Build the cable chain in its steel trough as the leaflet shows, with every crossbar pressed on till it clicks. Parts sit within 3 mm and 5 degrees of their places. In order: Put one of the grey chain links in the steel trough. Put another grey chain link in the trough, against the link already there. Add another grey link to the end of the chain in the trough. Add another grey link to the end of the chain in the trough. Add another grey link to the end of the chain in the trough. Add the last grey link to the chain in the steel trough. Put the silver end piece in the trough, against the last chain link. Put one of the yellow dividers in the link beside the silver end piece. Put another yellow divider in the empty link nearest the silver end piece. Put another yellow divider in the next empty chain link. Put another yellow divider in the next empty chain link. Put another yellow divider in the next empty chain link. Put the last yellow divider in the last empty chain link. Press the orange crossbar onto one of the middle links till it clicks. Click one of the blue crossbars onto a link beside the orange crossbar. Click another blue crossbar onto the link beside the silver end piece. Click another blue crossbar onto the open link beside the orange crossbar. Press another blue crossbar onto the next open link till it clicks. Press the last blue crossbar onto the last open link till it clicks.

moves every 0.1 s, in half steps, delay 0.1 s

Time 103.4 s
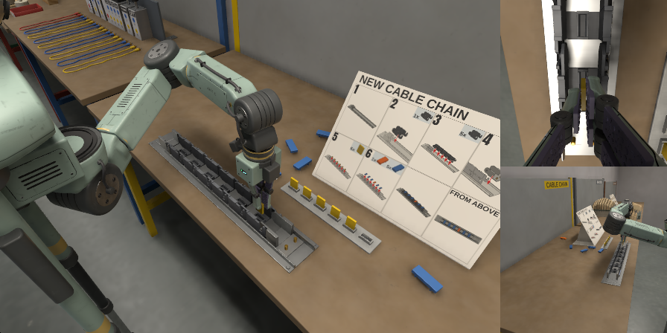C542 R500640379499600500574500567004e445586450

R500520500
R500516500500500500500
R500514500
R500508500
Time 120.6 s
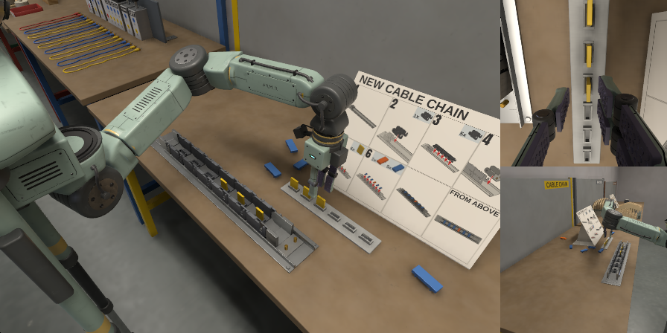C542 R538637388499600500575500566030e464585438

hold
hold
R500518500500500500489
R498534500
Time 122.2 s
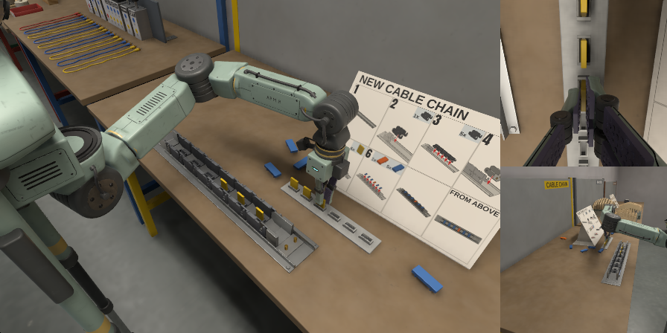C542 R539646388500600500575500566004e464590439

R500484500e499486496
R500468500e497478495
R498452500e498474492
R495444503
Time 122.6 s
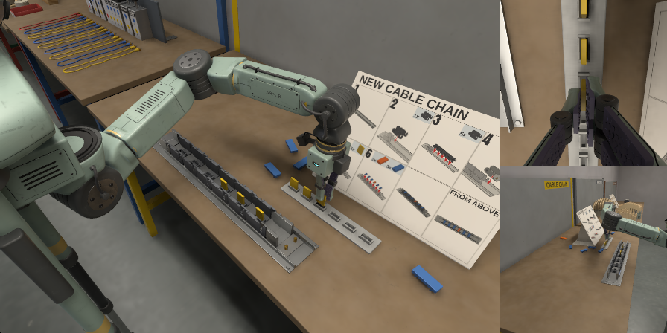C542 R539639388500600500575500566004e464586438

R472452511
R447464521
R423478531e431486539
R409492539e416492545
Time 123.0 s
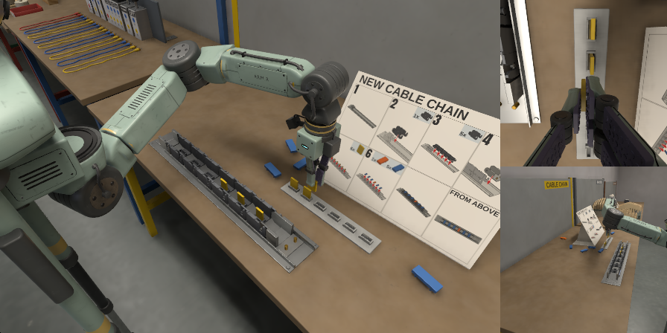C542 R528631392501600500575499566004e454582443

R401498541e406498545
R399500541e405504540
R403500540e405506533
R399502541e398512531
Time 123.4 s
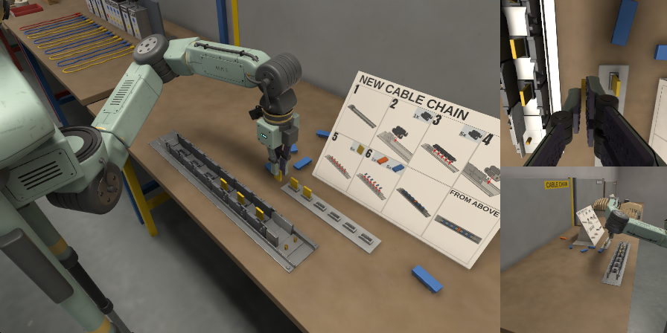C542 R506630401501600500575499566004e433582452

R399502541e395516526
R401500543e393518518
R399500543e389522510
R403502540e392528504
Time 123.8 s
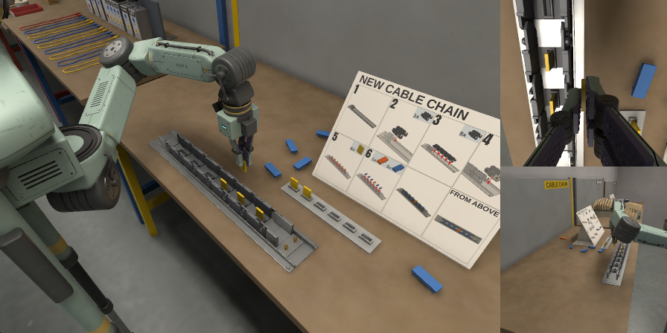C542 R484630410501600500575499566004e408586457

R408506537e387510491
R418508534e390494477
R440512525e422504482
R464518515e457516492
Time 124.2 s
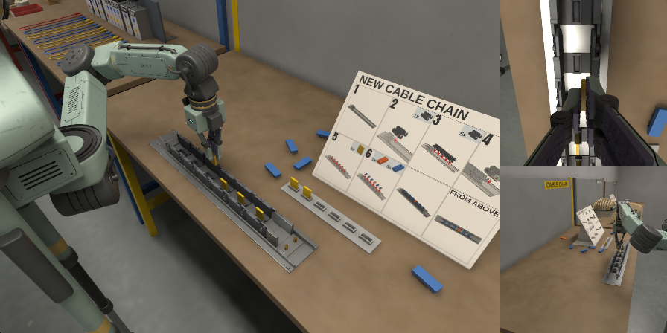C542 R467632417501600500575500567004e386588454

R483514506500500502500
hold
hold
hold
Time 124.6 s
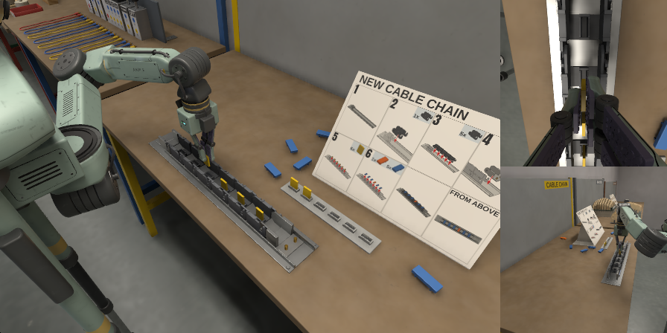C542 R465634418500600500575500566004e383590453

R502514501
R502528501
R500534500
R500534500
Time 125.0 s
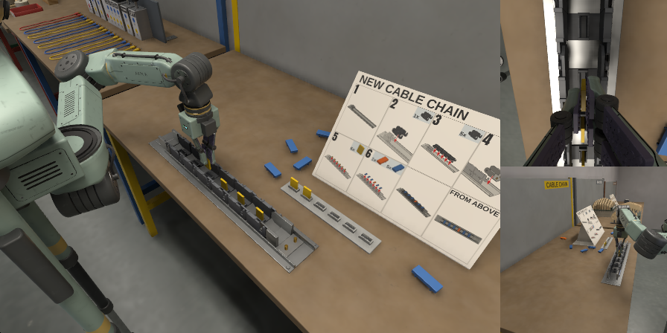C542 R465639418500600500575500566004e383592454

R502528500
R500520500
R500516500
R500514500e496500499
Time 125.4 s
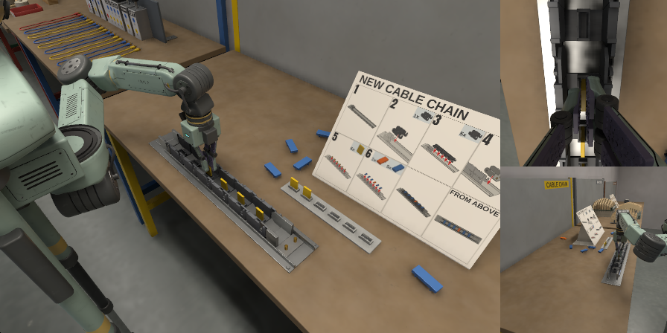C542 R465644418500600500575500567004e383595454

R500510500
hold
hold
R500500500500500500510
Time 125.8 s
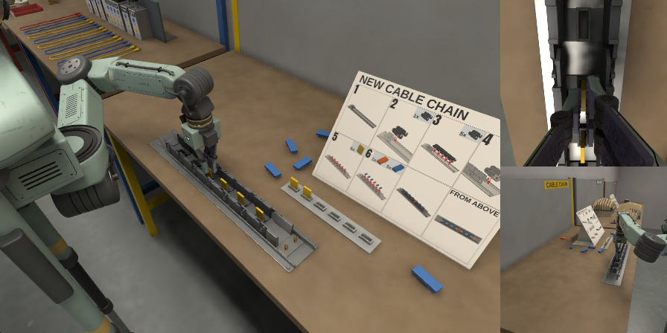C542 R465645418500600500575500567004e383595454

R500500500500500500505
hold
hold
R500492500
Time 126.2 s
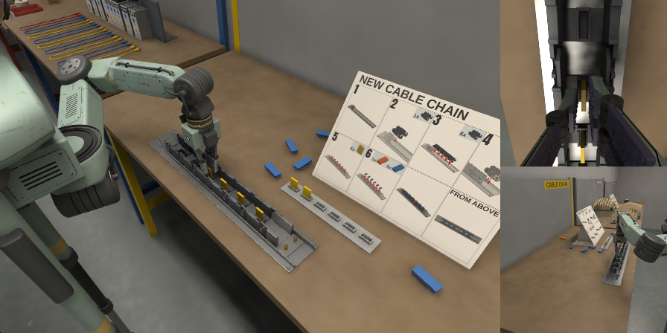C542 R465645418500600500575500567011e383595454

R500478500
R516466496
R538464487
R565474478
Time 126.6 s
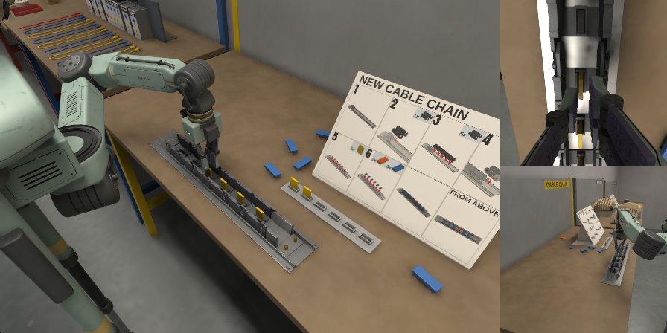C542 R469639417500600500575500567011e388591455

R586486471e603464510
R599494468500500500519e614466505
R605498464e617474498
R605500464e615482491
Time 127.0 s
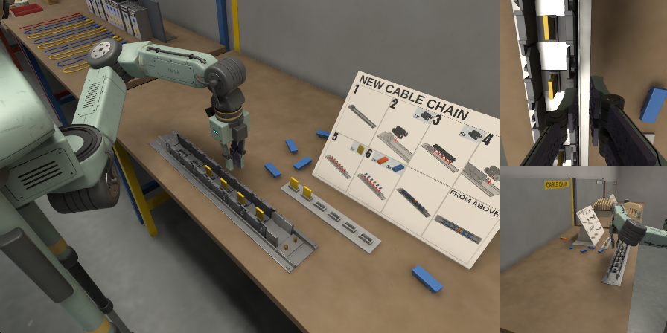C542 R490637410499600500575501566017e413584456

R603500467e609488484
R603500467e606492478
R605500464e603496473
R599502468e595496467
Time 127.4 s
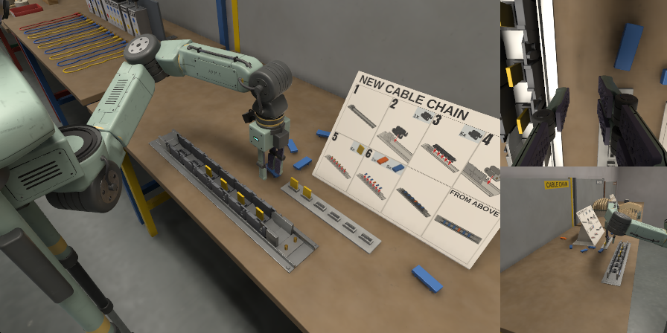C542 R513637403499600500575501567030e437582451

R594502471
R578502475
R557506482
R533506490
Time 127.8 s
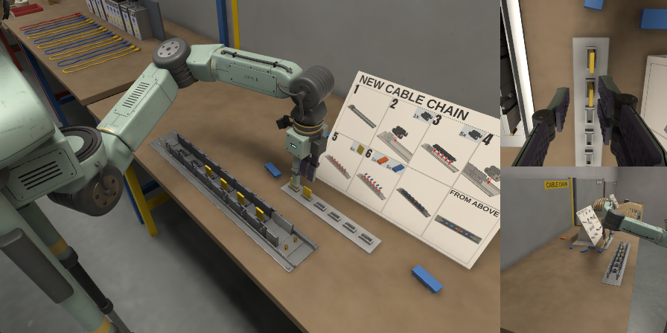C542 R530637397499600500575501566030e454583444

R512502497
R502500501
hold
hold
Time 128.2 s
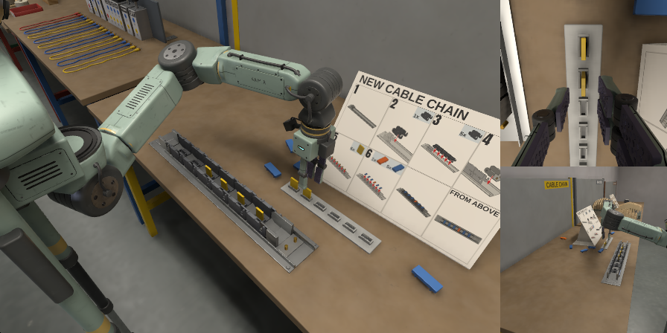C542 R531637397500600500575500567030e455583444

R500520500500500500489
R498536500e499510504
R500540502
R500528502
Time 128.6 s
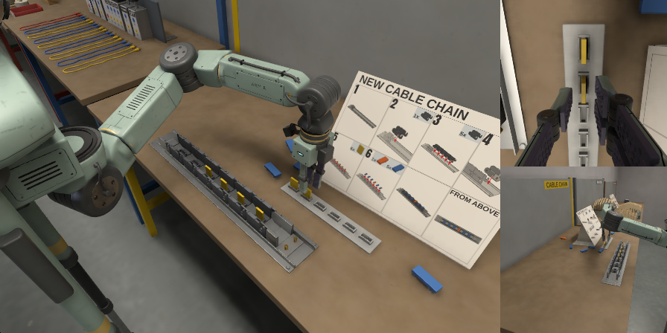C542 R531643397500600500575500567019e455585444

R500518500
hold
hold
R500500500500500500481
hold
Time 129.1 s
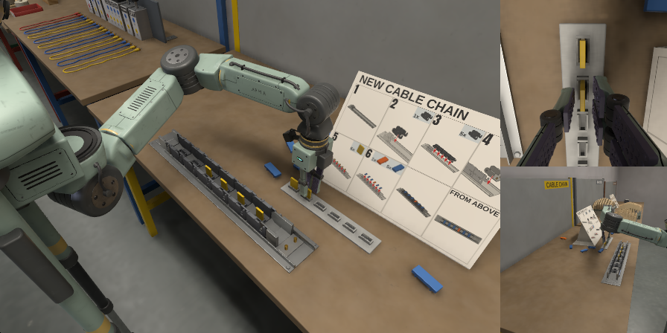C542 R531646397500600500575500567019e455587445

hold
hold
hold
hold
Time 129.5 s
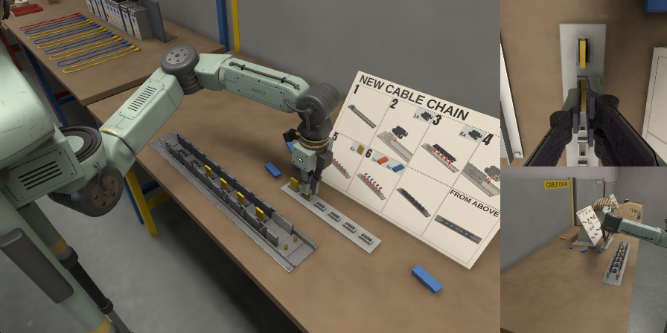C542 R531646397500600500575500567004e455587445

R500496500
R500484500
R500472500
R500456500
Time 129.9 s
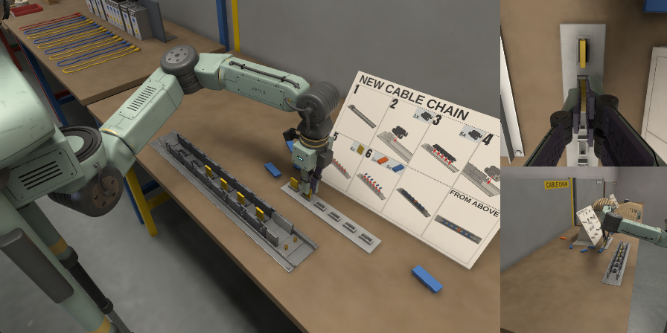C542 R531643397500600500575500567004e455585444

R494446501e490472494
R478450510e474470502
R455462519e457482517
R433478529e435490528
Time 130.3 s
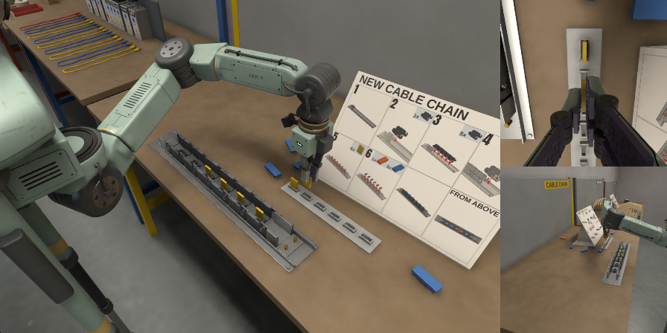C542 R528633398500600501575500567004e449580445

R416490537e416496535
R409496543e406502535
R408500543e405506531
R405502542e401510526
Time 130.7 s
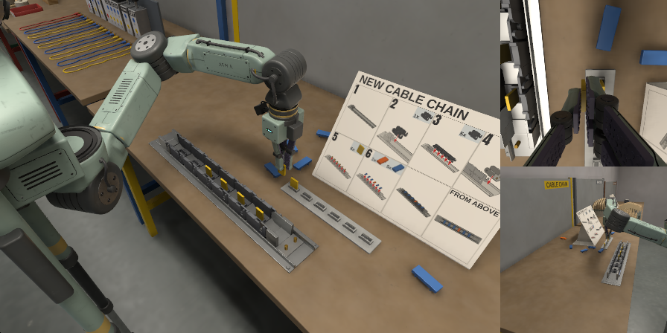C542 R510631406501600500575499567004e429580453

R405500542e398514521
R408500543e398516512
R406502544e393520508
R407502541e396526503
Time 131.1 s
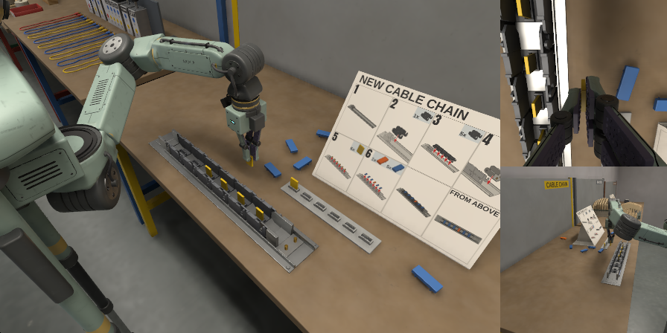C542 R489631416501600500575499567004e406584456

R407500541e394524495
R408500543e391522485
R409502543e385500468
R414506537e392498460
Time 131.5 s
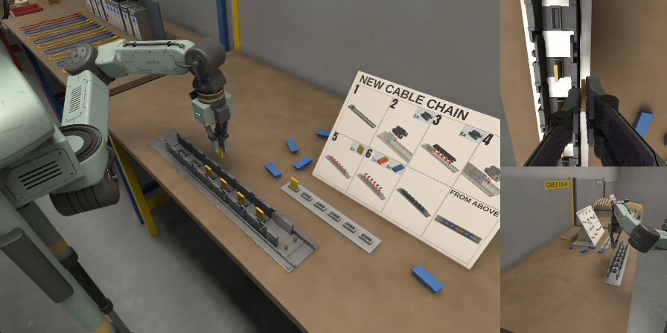C542 R469631425501600500575499567004e381588452

R422508533e409514464
R448512525e440508471
R471516515e458486473
R485512506e477484481
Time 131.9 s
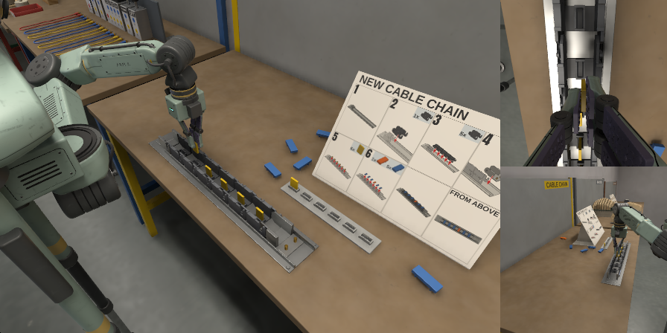C542 R454633431500600500575500567004e366588445

hold
hold
hold
R502514501
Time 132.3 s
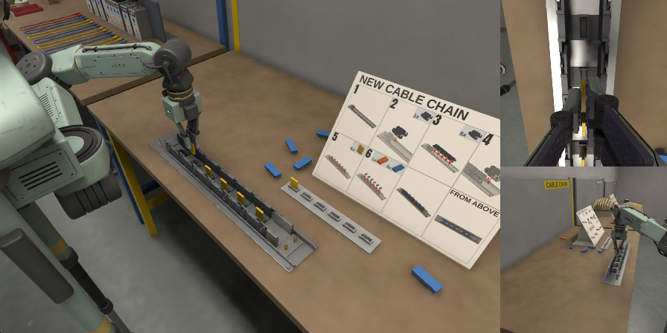C542 R453634431500600500575500567004e365587444

R502528501
R502536500
R500534500
R500528500e496510501
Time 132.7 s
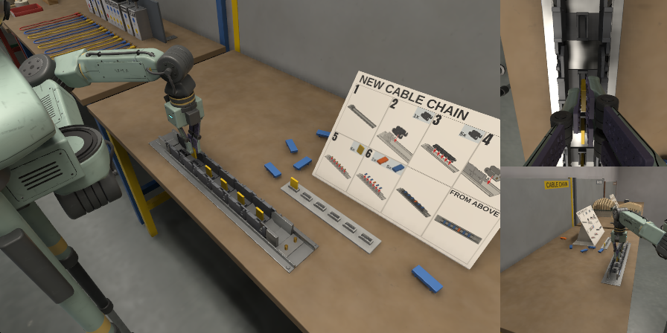C542 R454640432500600500575500566004e365591445

R500520500e496502499
R500516500
R500514500
R500508500
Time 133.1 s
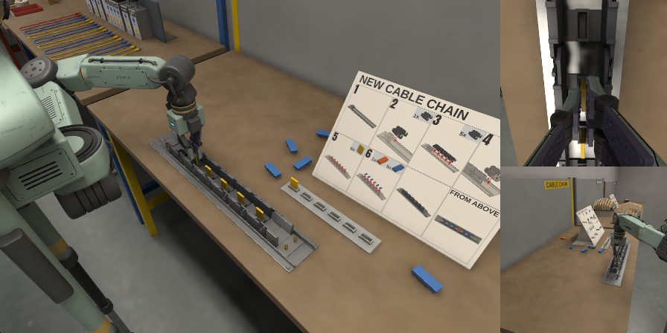C542 R453645432500600500575500567004e365592445

hold
hold
R500500500500500500510
R500500500500500500505
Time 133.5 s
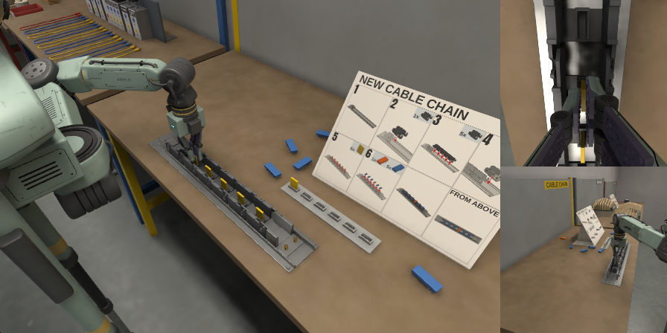C542 R453645432500600500575500567004e365592445

hold
hold
R500492500
R500478500
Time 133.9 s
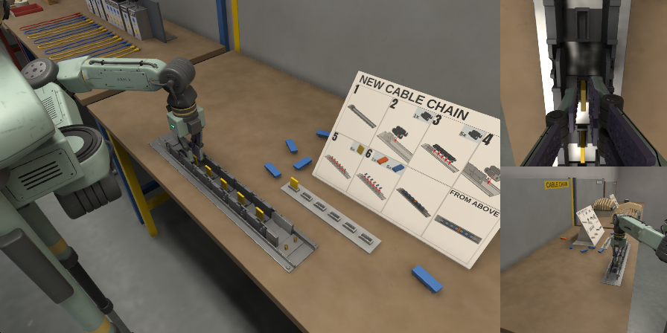C542 R453645432500600500575500567011e365592445

R511470495
R532466488
R555472480e561464522
R577484471e585462529
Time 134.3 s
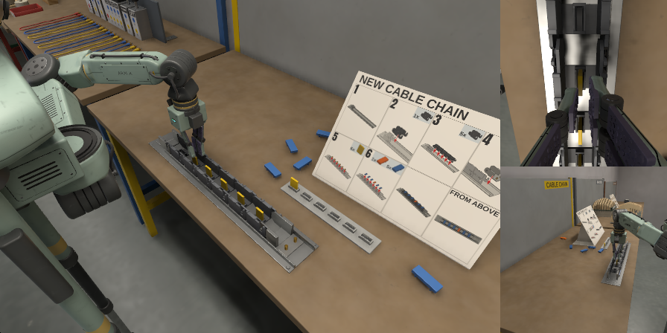C542 R458638430500600500575500567011e373586448

R590492466500500500519e602466531
R594498463e607472525
R598500462500500498500e612482520
R596500464e614512522
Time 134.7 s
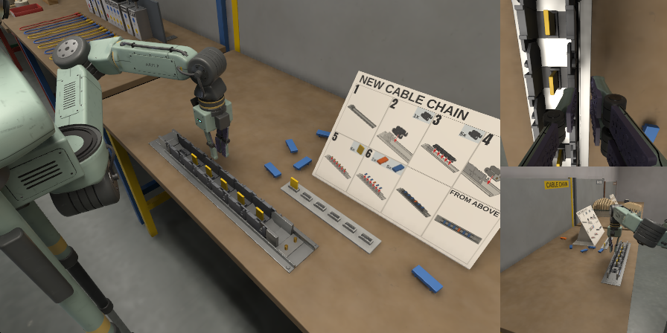C542 R478637422499600500575501567022e397580453

R598500464e617518517
R596500462e612504502
R596500462e607494491
R598500462e603494483
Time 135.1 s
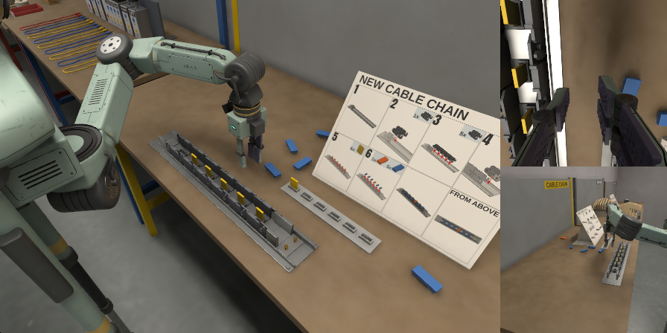C542 R499637414499600500575501566030e422581454

R594502465e595492477
R587502469
R570502475
R549504482
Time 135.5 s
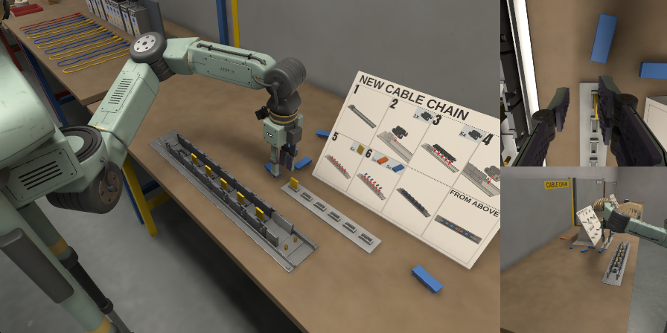C542 R519637407499600500575501566030e442581449

R529504491
hold
R500502500
hold
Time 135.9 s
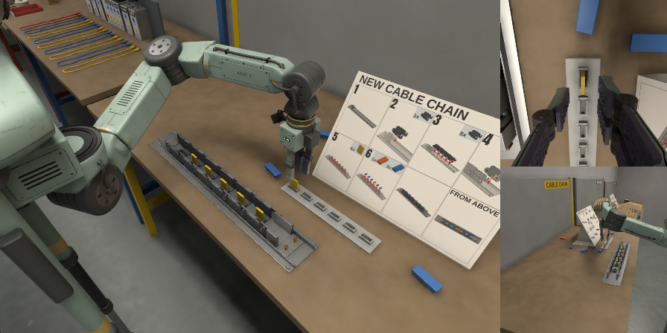C542 R524638405500600500575500567030e445582448

hold
R499518502500500500489
R499534502e499510504
R499536502
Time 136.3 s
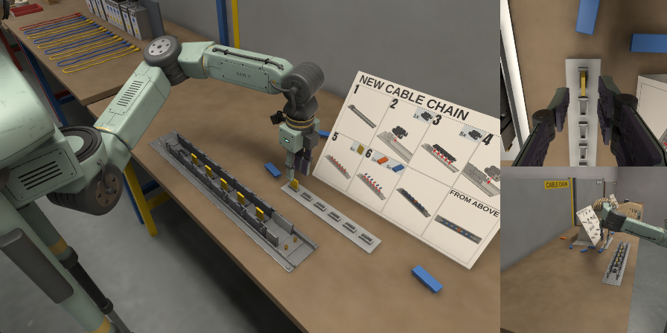C542 R524640405500600500575500567028e445583448

R500530500
R498518500
R500506500
hold
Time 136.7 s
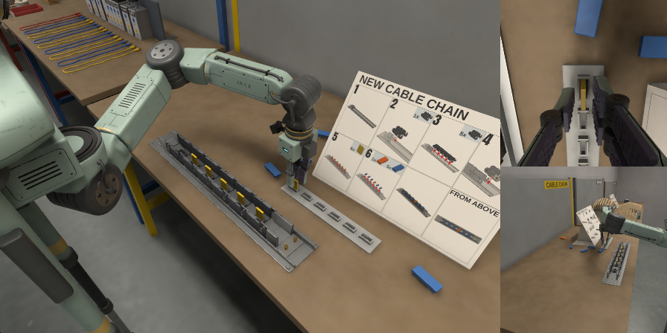C542 R524646405500600500575500567019e445585449

R500498500500500500481
R500500500
hold
R500500500
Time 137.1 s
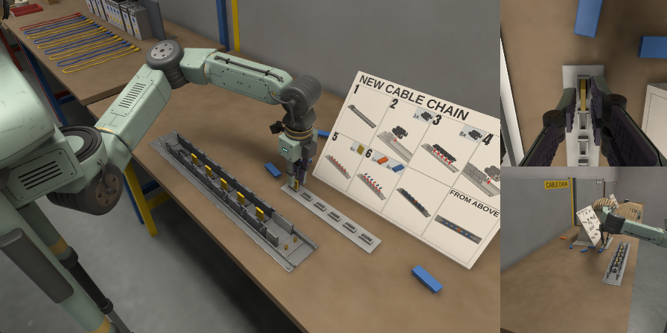C542 R524646405500600500575500567008e445585449

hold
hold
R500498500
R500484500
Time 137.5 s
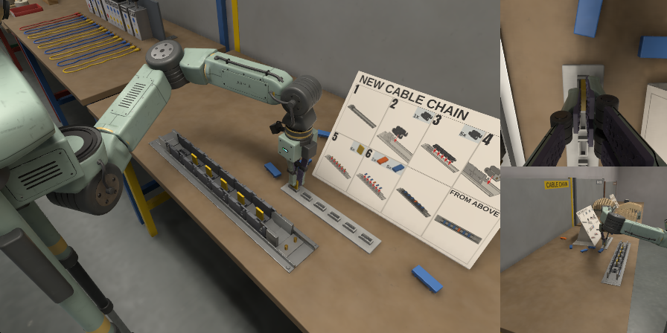C542 R524646405500600500575500567004e445585449

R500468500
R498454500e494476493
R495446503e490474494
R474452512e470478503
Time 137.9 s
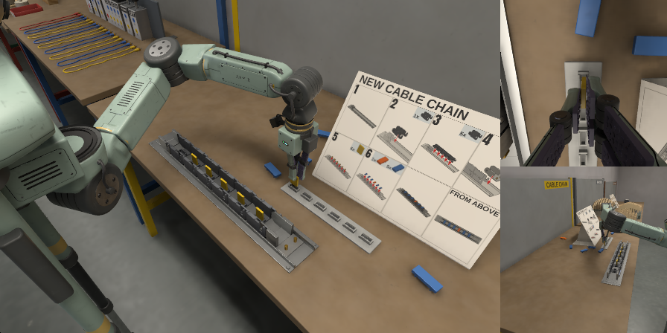C542 R524638405500600500575500567005e444581448

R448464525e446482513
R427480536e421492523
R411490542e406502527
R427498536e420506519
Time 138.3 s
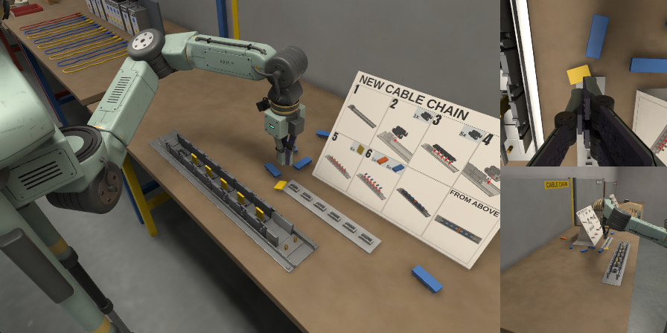C542 R511631411500600500575500567000e427579452

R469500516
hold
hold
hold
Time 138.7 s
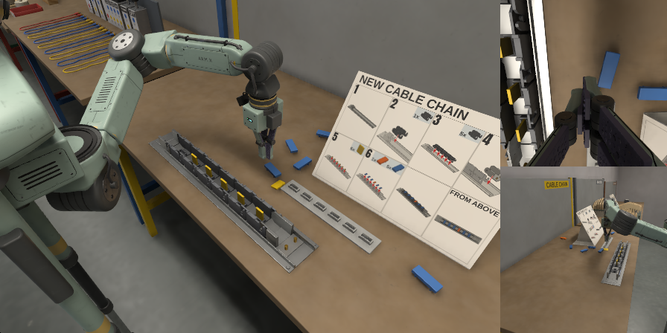C542 R504631414500600500575500567000e423579453

R501502498500488500540
R505504495500472500540
R508506492500452500540e513512503
R510508491500438500540e517512502
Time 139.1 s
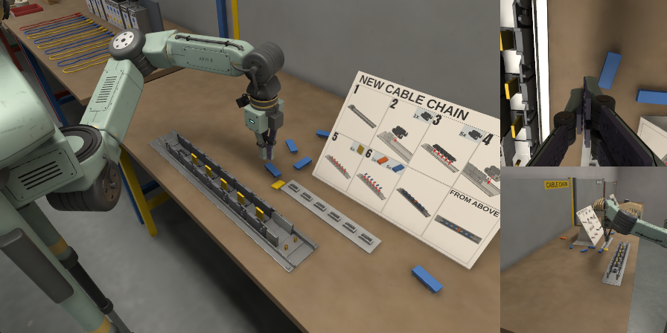C542 R505631414500600500564500577005e425579453

R512512489500428500535e516504498
R513512487500424500500e518508500
R513510487500426500500
R514510488500424500500e516504498
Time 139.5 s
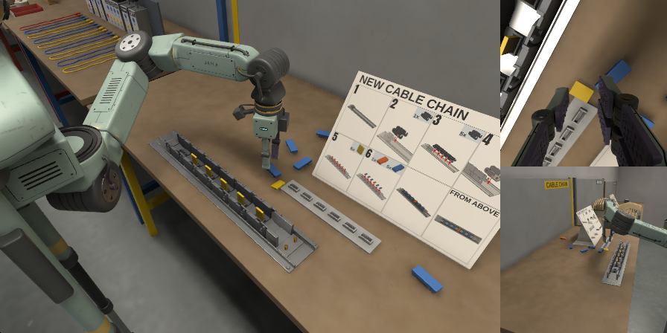C542 R508634411500600500514500599040e429580453

R512510489500424498500e516510500
R511512487500426498500e512498497
R511516487500430500500e516506498
R510522489498438500500e517524504
